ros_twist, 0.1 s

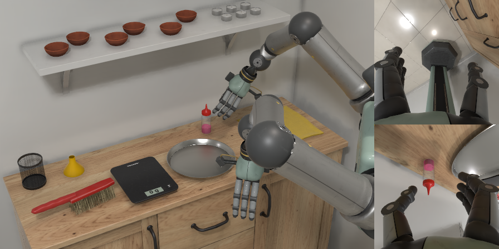R 622 -442 934, 56 10 -82, -18 98 -1, 82, tips 0 -50 145, 23 50 147, 0 50 147, -23 50 147. L 415 70 939, 0 0 -100, 0 -100 0, 126, tips 0 76 145, 23 -74 147, 0 -74 147, -23 -74 147. Camera 207 1291 1929, 26 -82 -52, -96 -29 -2

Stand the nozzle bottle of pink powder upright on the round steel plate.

right_twist: {linear: {x: 0.003, y: -0.085, z: 0.017}, angular: {x: 0.10, y: -0.30, z: -0.15}}
right_gripper: {position: 0.100}
right_thumb: {thumb_x: 0.000, thumb_y: 0.000, thumb_z: 0.000}
right_index: {index_x: 0.000, index_y: 0.000, index_z: 0.000}
right_middle: {middle_x: 0.000, middle_y: 0.000, middle_z: 0.000}
right_ring: {ring_x: 0.000, ring_y: 0.000, ring_z: 0.000}
left_twist: {linear: {x: 0.000, y: 0.000, z: 0.000}, angular: {x: 0.00, y: 0.00, z: 0.00}}
left_gripper: {position: 0.126}
left_thumb: {thumb_x: 0.000, thumb_y: 0.000, thumb_z: 0.000}
left_index: {index_x: 0.000, index_y: 0.000, index_z: 0.000}
left_middle: {middle_x: 0.000, middle_y: 0.000, middle_z: 0.000}
left_ring: {ring_x: 0.000, ring_y: 0.000, ring_z: 0.000}
